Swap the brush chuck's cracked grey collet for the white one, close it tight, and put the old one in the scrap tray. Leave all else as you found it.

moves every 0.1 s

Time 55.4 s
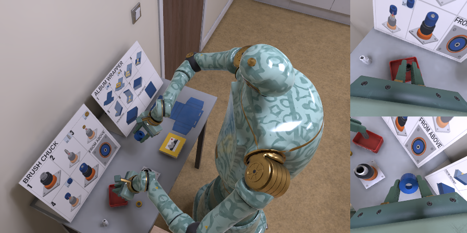C553 R460801445444582487438470572043e525750516 L439817390433572519527500596014e522764325

L500509500
L501510500
L501509501
L500509500
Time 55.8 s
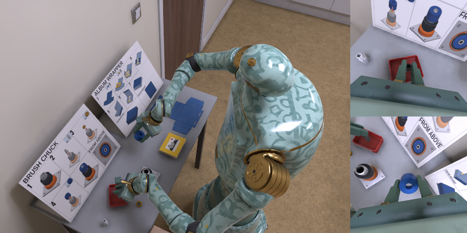C553 R460801445444582487438470572043e525750516 L439821390433572519527500596014e522765326

L500508500
L501508500
L501507500
hold
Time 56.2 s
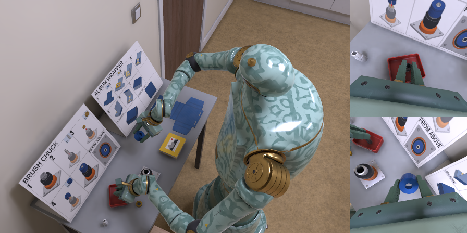C553 R460801445444582487438470572043e525750516 L439825390433572519527500596014e522766328

hold
hold
hold
L500500500500500500523
hold
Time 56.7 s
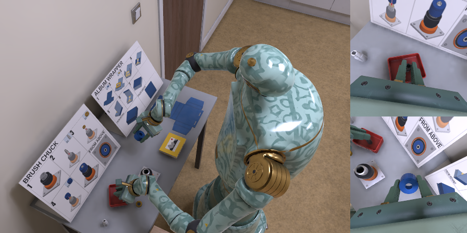C553 R460801445444582487438470572043e525750516 L439825390433572519527500596015e522766328

hold
hold
L501498500
L501493500
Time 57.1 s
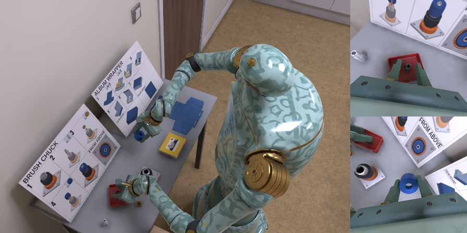C553 R460801445444582487438470572043e525750516 L439825390433572519527500596037e522766328

L500487499
L500481494500498500503
L501478487500496500505
L502479474500494500500
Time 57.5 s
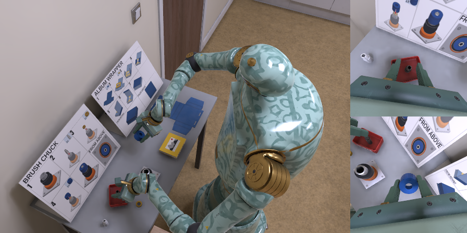C553 R460801445444582487438470572043e525750516 L440818388433572517524500597042e523765324

L502482461500493500503
L500487455500493500500
L497494454500492500504e512493477
L494500457500492500500
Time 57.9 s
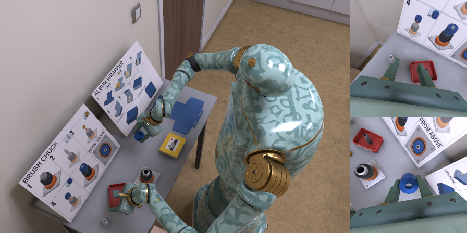C553 R460801445444582487438470572043e525750516 L439812369431572509513500599049e527761313

L492505463500493500500
L492509476500494500500
L493509487500496500500
L496506496500498500500
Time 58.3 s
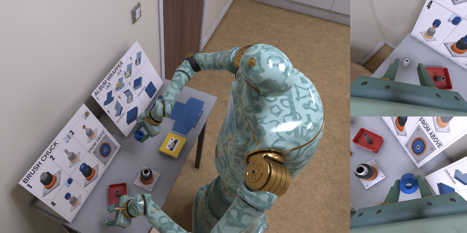C553 R460801445444582487438470572043e525749516 L436816358431572504505499600049e528760311

hold
hold
hold
hold
L498504500500500500497
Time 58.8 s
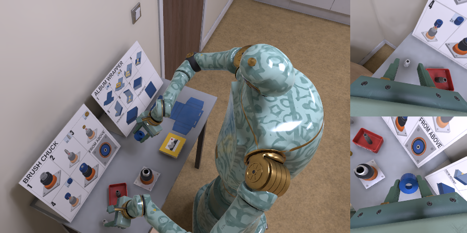C553 R460801445444582487438470572043e525749516 L435816358431572503504500600049e528760311

L495508500
L492512500500500500492
L491514500500500500487
L492513500
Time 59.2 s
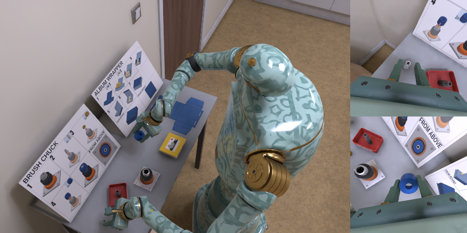C553 R460801445444582487438470572043e525749516 L432821358431572503504500600033e526761314

L494511501500500501496
L495509500
L496508500
L498504500
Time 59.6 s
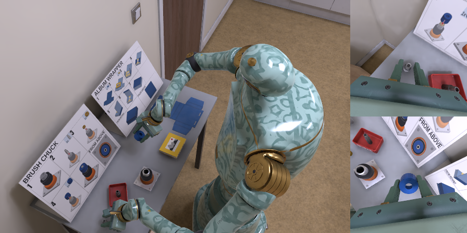C553 R460801445444582487438470572043e525749516 L429826358430572503504500600029e524762318

hold
hold
L500500500500500500472
hold
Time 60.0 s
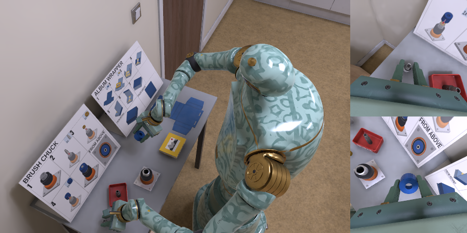C553 R460801445444582487438470572043e525749516 L429826358430572503504500600014e524762318

hold
hold
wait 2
L502492502500501499500
L504483505499503499500
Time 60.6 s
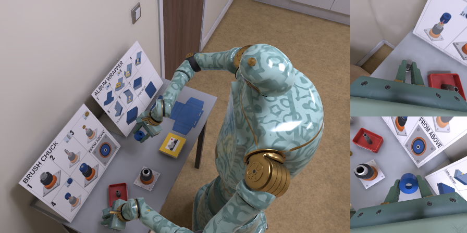C553 R460801445444582487438470572043e525749516 L430824359431572504505500600014e524762318

L510474515499506500500
L517470526500508499500
L523469534500509499500
L527471539500510499500
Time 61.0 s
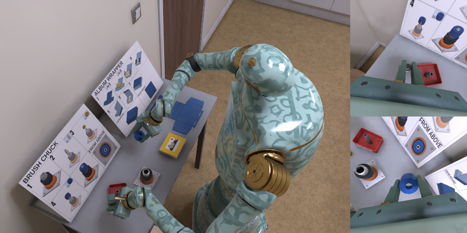C553 R460801445444582487438470572043e525749516 L438811370432573511517500599014e525760313

L530475540500510499500
L531478541500509499500
L532482543500509500500
L533486544500509500500e502511513
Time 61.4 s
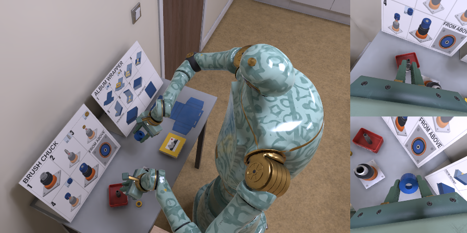C553 R460801445444582487438470572043e525749516 L452803388435573521531501595014e525761314

L534490545501509500500
L534495544501509500500
L533501541500510501500
L531507537500510501500
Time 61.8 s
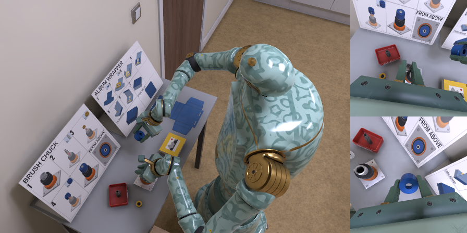C553 R460801445444582487438470572043e525750516 L466801406438573530544501590014e526766322

L521511525501508501500
L511513513501505500500
L504508504
L502503501500501500500
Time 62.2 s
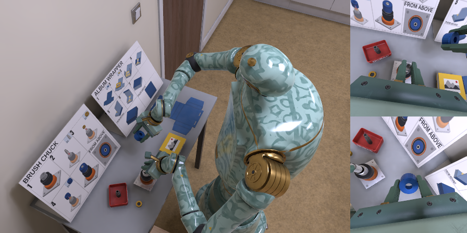C553 R460801445444582487438470572043e525750516 L471806411440572535550500587014e527768324

hold
hold
L498502499497500494500
L497504500494500489500
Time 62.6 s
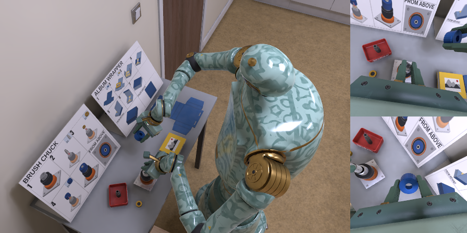C553 R460801445444582487438470572043e525750516 L470806411444576532550500587014e526768325

L497504501494500489500
L499504501496500492500
L499502501498500497500
L499501501500500501500
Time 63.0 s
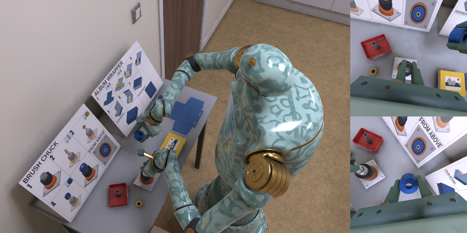C553 R460801445444582487438470572043e525750516 L469808412451582528550500587014e522766329

L500500500502500505500
L501500499504500507500
L502499498505500508500
L503500498504500508500
